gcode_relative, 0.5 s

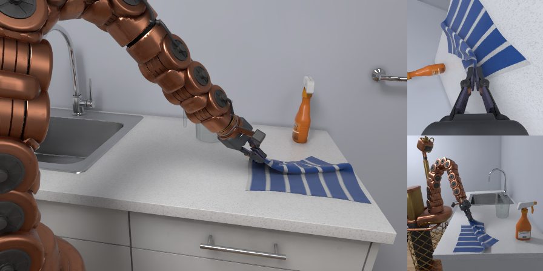R 454 -418 975, 38 -62 -69, -58 42 -69, 2. Camera -276 -361 1313, 92 12 -37, 14 -99 4

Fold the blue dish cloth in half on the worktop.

G91 G1 X-2.3 Y-0.2 Z-0.4 A-0.4 B-0.6 C-0.5 S0.0
